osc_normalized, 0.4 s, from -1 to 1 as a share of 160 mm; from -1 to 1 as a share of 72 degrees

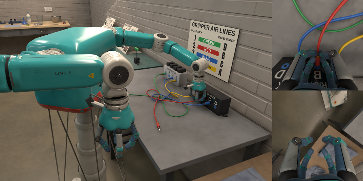R 334 -443 248, -1 0 -100, 91 42 -1, 37, tips 0 -25 124, 25 0 123, 0 25 123, -25 0 123. L 579 267 45, 6 5 -100, -99 14 -6, 10, tips 0 9 121, 10 0 121, 0 -14 123, -15 0 123. Base. Camera 477 -835 614, -21 87 -44, 97 24 0

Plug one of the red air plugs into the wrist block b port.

[-0.003, 0.000, 0.001, 0.000, 0.000, 0.000, 0.42, 0.000, 0.000, 0.000, 0.000, 0.000, 0.000, 0.000, 0.000, 0.000, 0.000, 0.000, 0.000, 0.068, 0.049, 0.003, 0.000, 0.000, 0.000, 1.00, 0.000, -0.025, -0.019, -0.038, 0.000, -0.038, 0.000, 0.032, -0.038, 0.038, 0.000, -0.038, 0.000, 0.000, 0.000]
